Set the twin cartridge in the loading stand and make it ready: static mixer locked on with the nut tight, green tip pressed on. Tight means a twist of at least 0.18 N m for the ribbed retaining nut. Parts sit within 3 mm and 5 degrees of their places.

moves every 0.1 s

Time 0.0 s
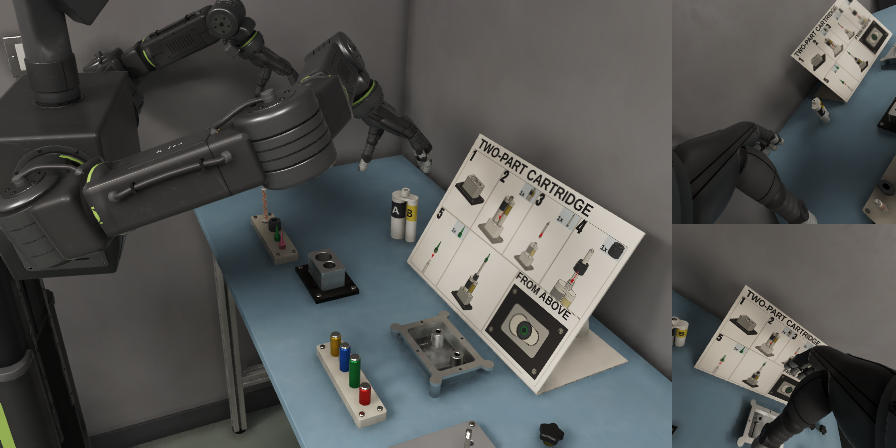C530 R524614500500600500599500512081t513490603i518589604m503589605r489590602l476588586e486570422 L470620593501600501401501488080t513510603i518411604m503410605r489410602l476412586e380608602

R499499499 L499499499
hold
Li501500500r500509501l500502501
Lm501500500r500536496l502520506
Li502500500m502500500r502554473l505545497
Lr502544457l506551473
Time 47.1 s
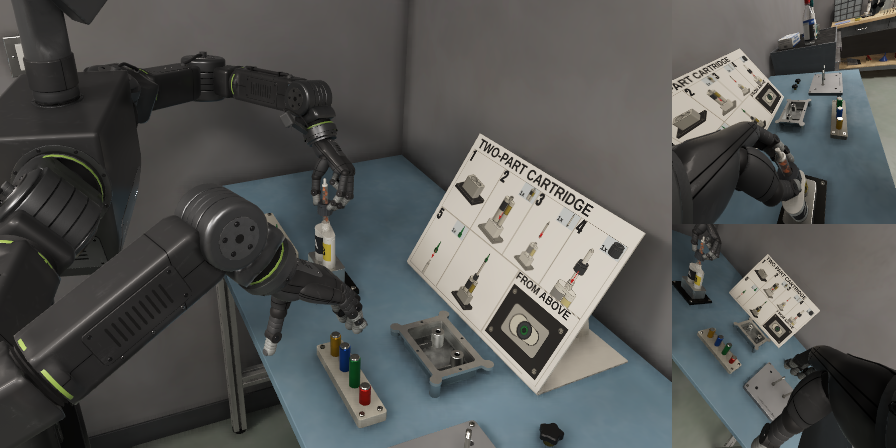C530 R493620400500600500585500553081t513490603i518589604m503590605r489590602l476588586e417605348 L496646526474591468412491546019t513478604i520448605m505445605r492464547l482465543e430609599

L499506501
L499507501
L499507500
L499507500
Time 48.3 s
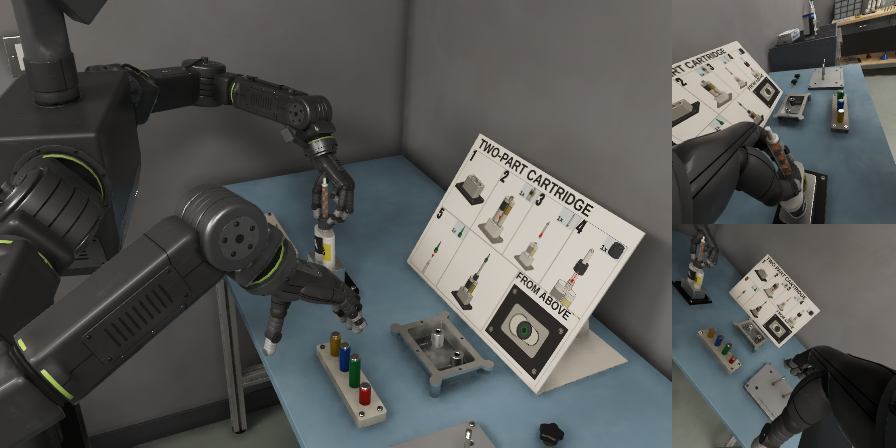C530 R493620400500600500585500553081t513490603i518589604m503590605r489590602l476588586e417605348 L496653526474591468412491547019t513478604i520448605m505445605r492464547l482465543e429612599

L499506500t501485496i500504499m499509496
L499499500t500483495i500504499m499510496
hold
hold
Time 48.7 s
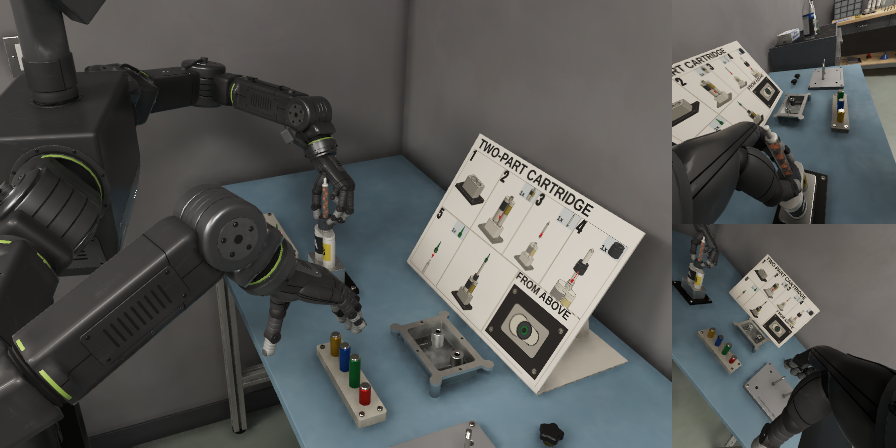C530 R493620400500600500585500553081t513490603i518589604m503590605r489590602l476588586e417605348 L496653526474591468412491547019t513478604i520449605m505446604r492464547l482465543e429612599

hold
hold
hold
L499500500500504500500
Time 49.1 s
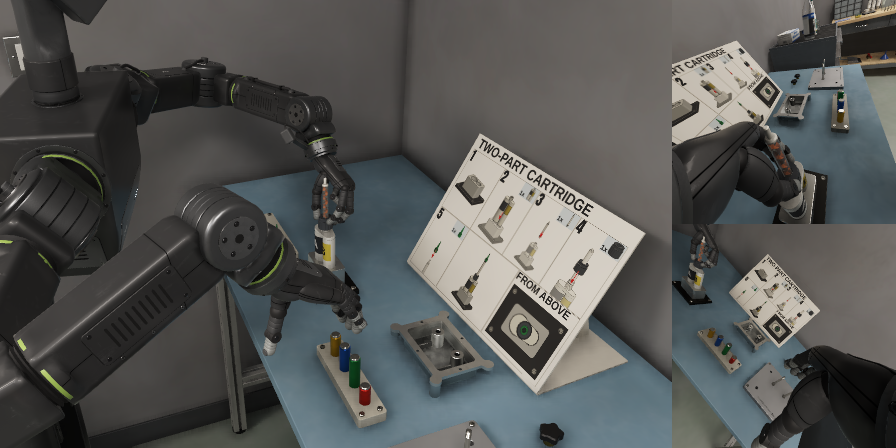C530 R493620400500600500585500553081t513490603i518589604m503590605r489590602l476588586e417605348 L496653526474591468412491547019t513478604i520449605m505445604r492464547l482465543e429612599

L499500500500511500500
L499500499500517500500
L499500499500520500500
L499500499500521500500
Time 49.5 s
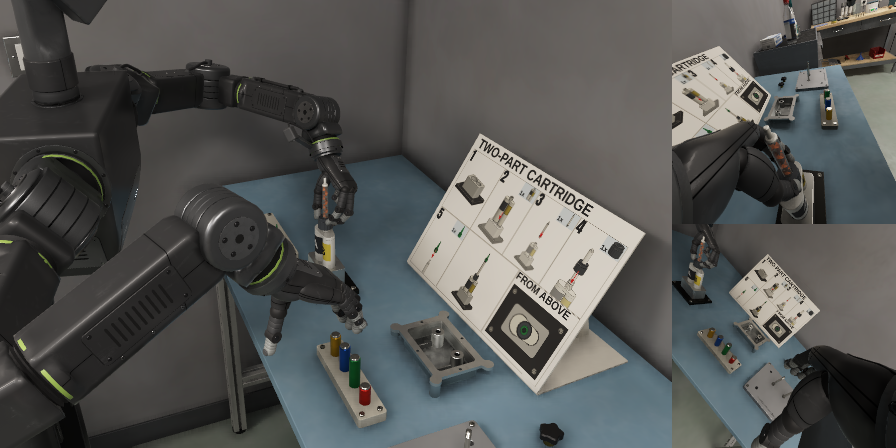C530 R493620400500600500585500553081t513490603i518589604m503590605r489590602l476588586e417605348 L496653526470591472419491558019t513478604i520449605m505445604r492464547l482465543e432613597

L499501499500522500500
L499500499500522500500
L499500498500521500500
L499501498501521500500
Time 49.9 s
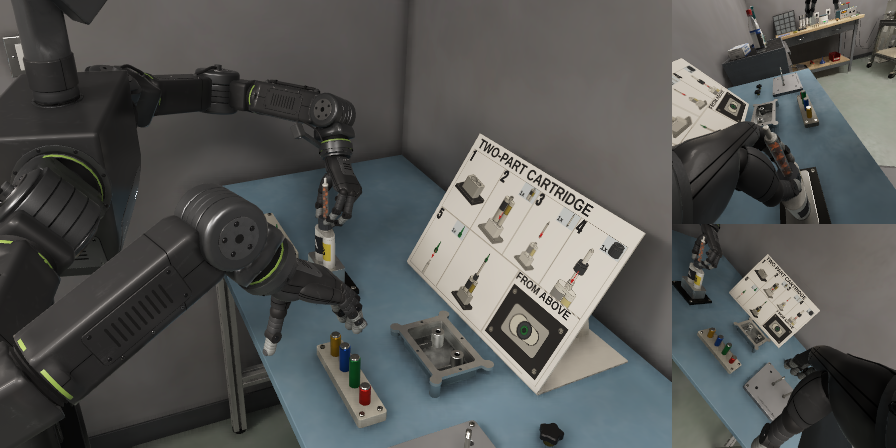C530 R493620400500600500585500553081t513490603i518589604m503590605r489590602l476588586e417605348 L496653526463591482440491579019t513478604i520449605m505446604r492464547l482465543e438615594

L499501498501521500500
L499500498500521500500
L499500498500521500500
L499501498500522500500
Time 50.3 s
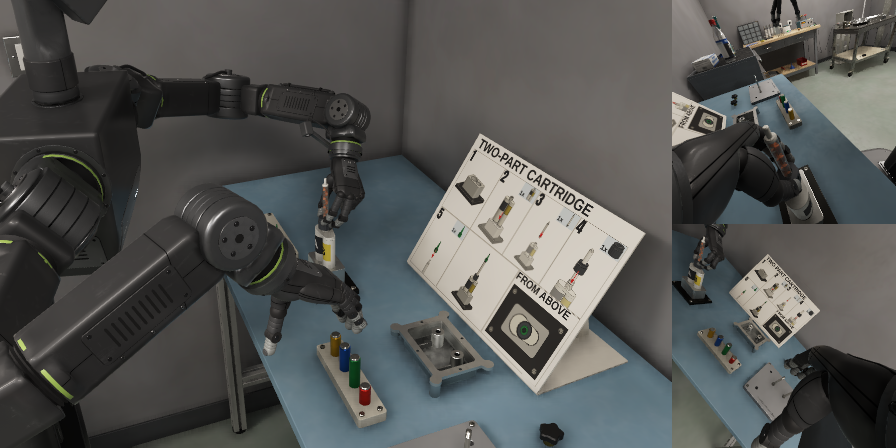C530 R493620400500600500585500553081t513490603i518589604m503590605r489590602l476588586e417605348 L496653526459591492462491592019t513478604i520449605m505446604r492464547l482465543e444616590

L498501499501522500500
L498500498501521500500
L498500499501521500500
L498500499500521500500
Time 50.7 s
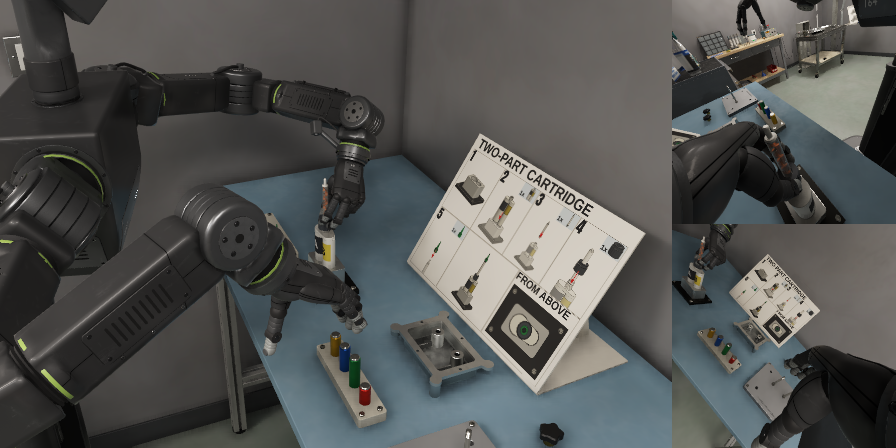C530 R493620400500600500585500553081t513490603i518589604m503590605r489590602l476588586e417605348 L496653525459591503487491599018t513479604i520449605m505446604r492464547l482465543e451610586

L498500499500521500500
L498500499500521500500
L498500499500521500500
L498500499500521500500
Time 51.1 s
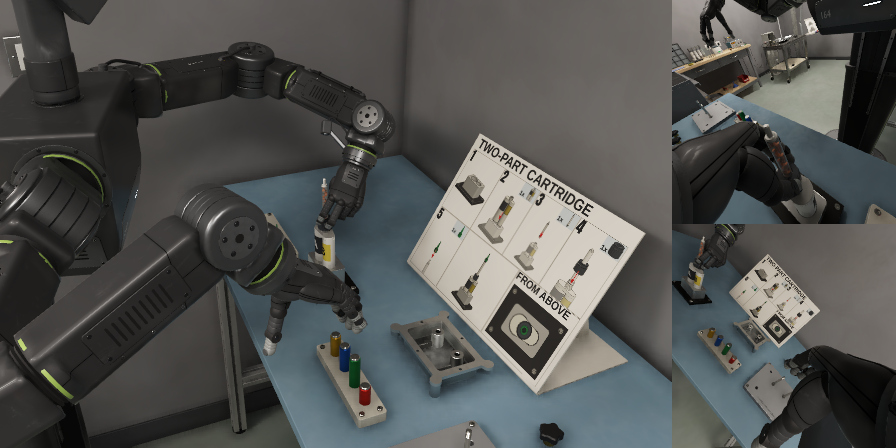C530 R493620400500600500585500553081t513490603i518589604m503590605r489590602l476588586e417605348 L496653525461591513514491599018t514479604i520449605m505446604r492464547l482465543e458598581

L498500499501521500500t498482495i499504499m500509497
L498500499501521500500
L498500499500521500500
L498500500500517500500
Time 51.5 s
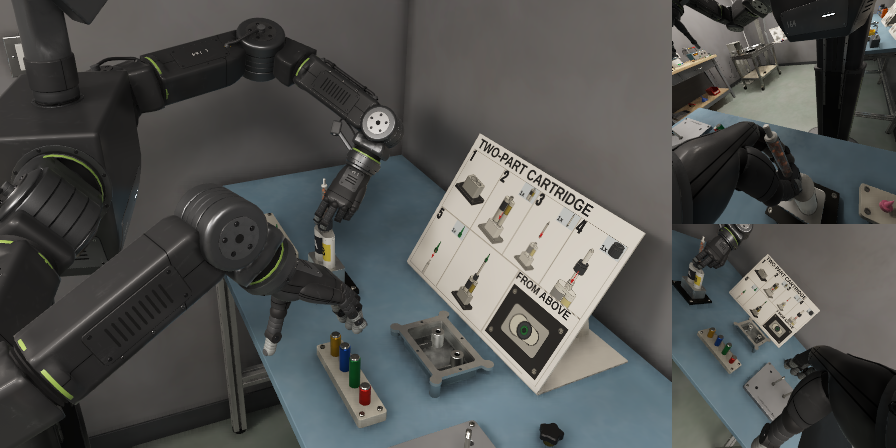C530 R493620400500600500585500553081t513490603i518589604m503590605r489590602l476588586e417605348 L495653525465591523538491592018t513479604i520449605m505446604r492464547l482465543e464586572

hold
L499501500
L499501500500502499500
hold
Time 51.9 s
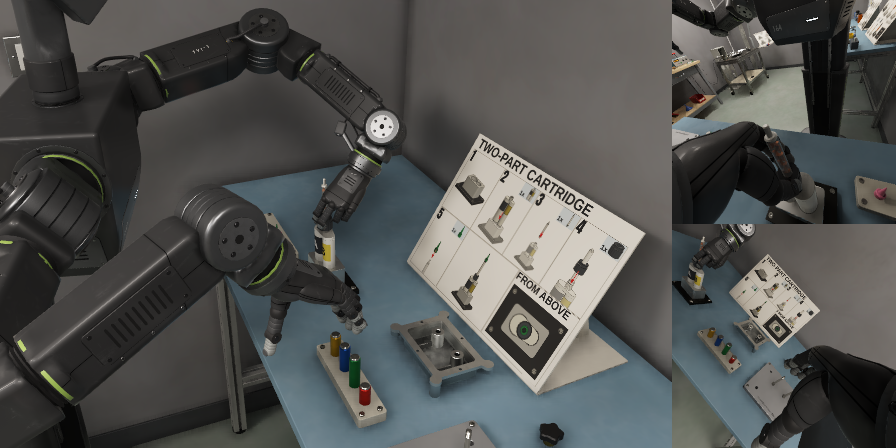C530 R493620400500600500585500553081t513490603i518589604m503590605r489590602l476588586e417605348 L495653525468591526546491588018t513478604i520449605m505446605r492464547l482465543e466582568

hold
hold
L499500500
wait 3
Lt498489497i499503499m500506498
Lt500498500i500501500m500501500
Lt500501500i500499500m500499500
L499500501t500501500i500498500m500498500
Lt500501500i500497500m500498500
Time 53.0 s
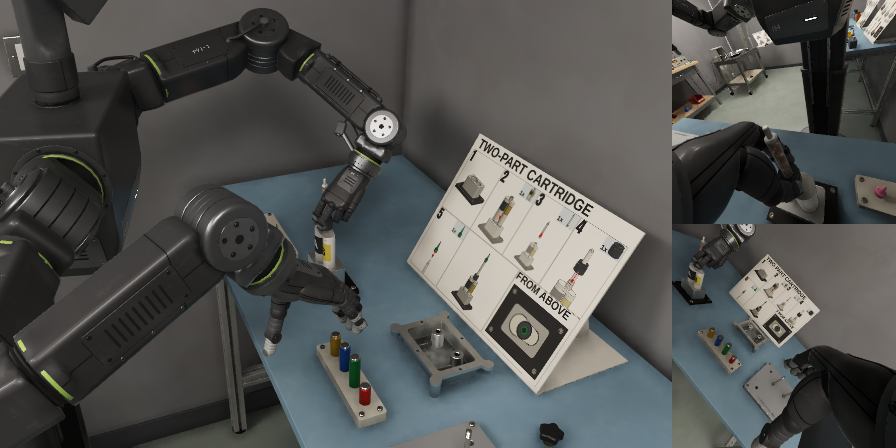C530 R493620400500600500585500553081t513490603i518589604m503590605r489590602l476588586e417605348 L495653525468591526547491588022t514481605i520448605m505445605r492464547l482465543e466582568

Lt500502500i500497500m500497500
Lt499507499i500490500m500493500r500500501l500501502
Lt499509499i500488500m500491500r500501503l500501503
Lr500503504l501502503
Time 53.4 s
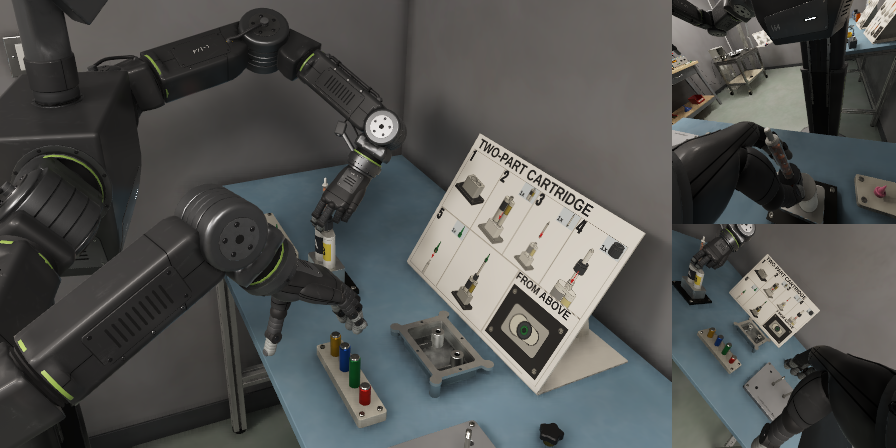C530 R493620400500600500585500553081t513490603i518589604m503590605r489590602l476588586e417605348 L495653525468591526547491588036t513487604i520438605m505438605r492465548l482466544e466582568

Lt499502500r500501505l501501504
Lt500499500l500500503
Lr500500503l500500503
L499500501500497500500m501499500
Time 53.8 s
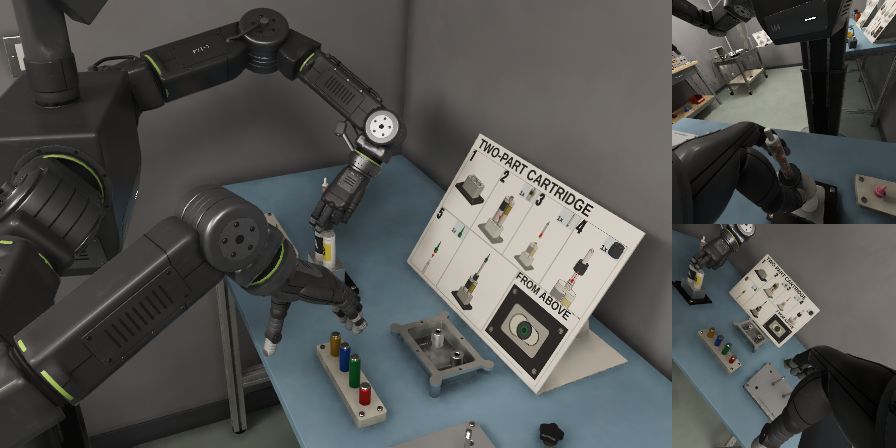C530 R493620400500600500585500553081t513490603i518589604m503590605r489590602l476588586e417605348 L495653525468591526547491588042t513489604i520434605m505434605r492466553l482467548e466582568

L499500501500490501500r500500502l500501502
L500500501499484501500
L500500501499480501500
L500500502499479501500e489508518
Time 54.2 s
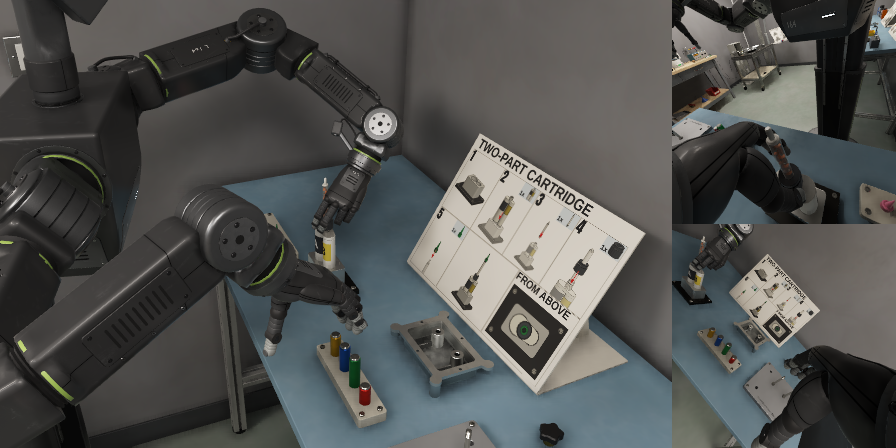C530 R493620400500600500585500553081t513490603i518589604m503590605r489590602l476588586e417605348 L496653525463591521532492594042t513488604i520434605m506433605r492466555l482468550e464582571

L499500503499479501500
L499500503499479501500e486510521
L500500503498479500500
L500500502498479500500e483512521
